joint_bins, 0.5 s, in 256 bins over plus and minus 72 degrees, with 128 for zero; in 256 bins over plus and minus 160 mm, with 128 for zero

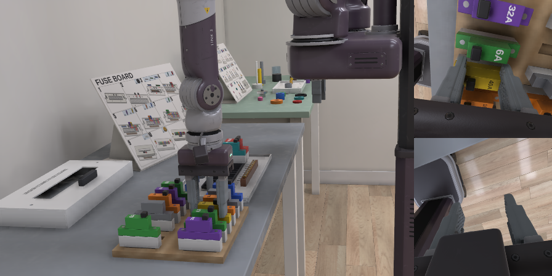R joints 62 28 41 111 -43 0 -19, 185 -424 132, 0 0 -100, 0 -100 0, 58. L joints 61 45 38 97 -4 1 -138, 213 461 64, 0 0 -100, 99 15 0, 44. Torso joints 838. Base. Camera -186 1347 427, 40 -89 -22, -92 -39 -6

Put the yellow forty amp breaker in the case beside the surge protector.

128 129 125 130 128 128 128 156 128 117 129 134 132 132 124 93 126 128 128 128
